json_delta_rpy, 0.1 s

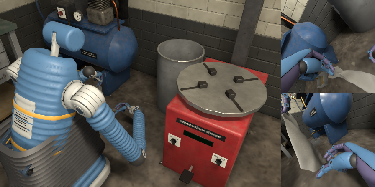R 646 46 201, -44 76 -47, 87 50 0, 50, tips 15 9 144, 24 74 142, 6 74 142, -9 31 71. L 630 191 423, 6 15 -99, -98 -19 -9, 0, tips 11 -38 143, 21 -47 142, 4 -49 142, -9 -36 58. Camera -512 -952 1584, 66 43 -62, 54 -84 -1

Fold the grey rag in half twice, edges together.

{"left": {"position": {"x": -0.1, "y": 0.7, "z": 0.8}, "rotation": {"roll": 0.0, "pitch": 0.1, "yaw": -3.7}}}
